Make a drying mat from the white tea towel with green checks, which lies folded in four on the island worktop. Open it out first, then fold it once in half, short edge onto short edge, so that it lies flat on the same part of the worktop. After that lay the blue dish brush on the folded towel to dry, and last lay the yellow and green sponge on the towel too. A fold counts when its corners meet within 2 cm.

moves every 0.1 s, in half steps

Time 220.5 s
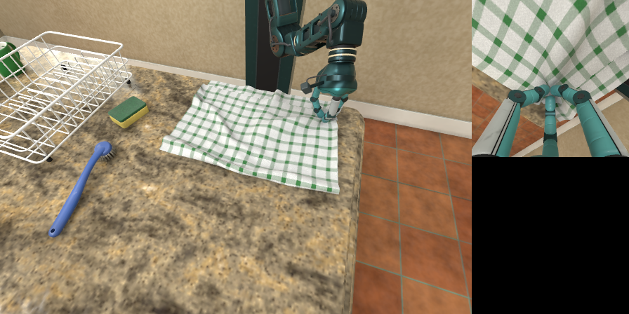C552 R556622378500600499509501600007t500489654i508504653m487508653e535603445

hold
Rt500503499i497499499m502499499
Rt500514493i485491489m516491491
Rt500524485i473484477m528484480
Rt500530479i467481467m535480470
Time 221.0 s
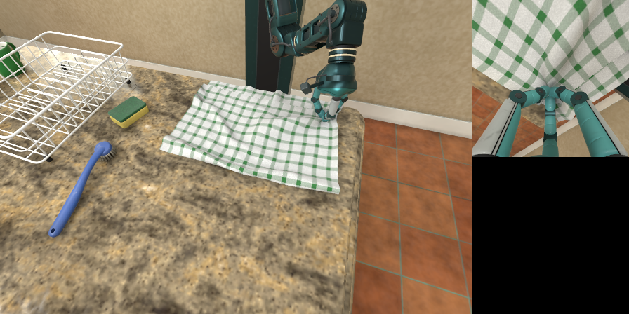C552 R556623378500600499509501600000t500492652i503502651m489506652e535603445

Ri470482470
Rm532482472
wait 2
R499488499
R497470497
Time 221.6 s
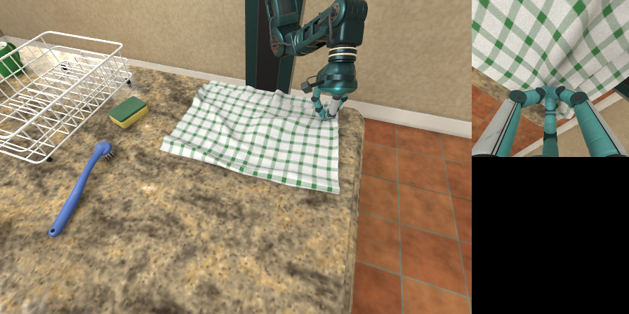C552 R556622378500600500509500600000t500492652i502501650m491505651e536603445

R497456494
R498450493
R497450494
R498458496
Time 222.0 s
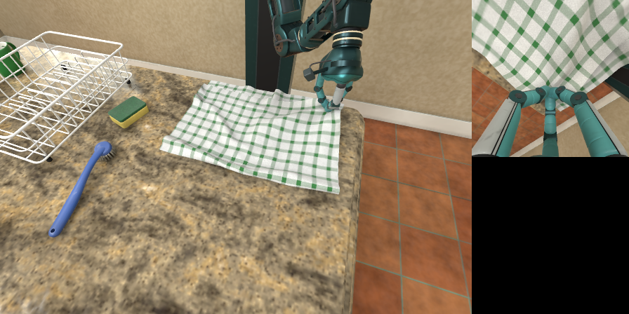C552 R556613377500600500509500600000t500492652i502501650m491505651e538599440

R499474499
hold
hold
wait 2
R497478497494500497500
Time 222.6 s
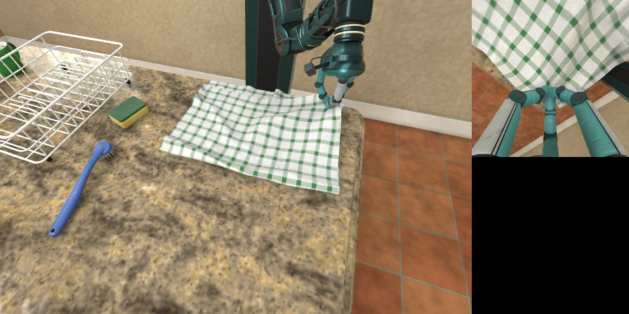C552 R556609377500600500509500600000t500492652i502501650m491505651e538598438

R494456495487500496500
R491444492481502494500
R493444493481502494500
R493440493480502495500
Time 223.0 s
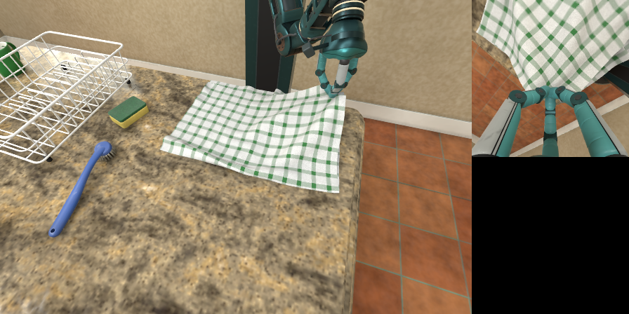C552 R554599375504599489510511599000t500492652i502501650m491505651e538597436

R493440493480502495500
R491440492480502492500
R490442493480502492500
R493446493481502494500
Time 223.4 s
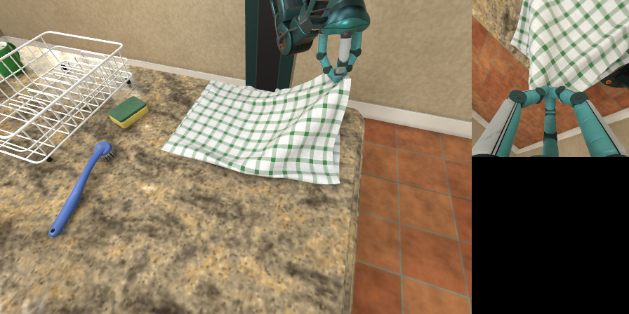C552 R552586373509596473513526596000t500492652i502501650m491505651e539594433

R494452495484502496500
R496470496491502498500
hold
hold
